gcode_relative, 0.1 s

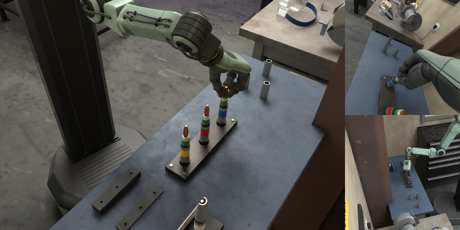R 587 194 153, -1 0 -100, 20 98 0, 0, tips 18 49 148, 31 65 149, 8 70 150, -13 48 73. Base. Camera 1077 -351 767, -57 43 -70, 60 80 0

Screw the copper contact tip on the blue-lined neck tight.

G91 G1 X0.0 Y0.0 Z0.0 A0.1 B-0.2 C-8.0 S0.0
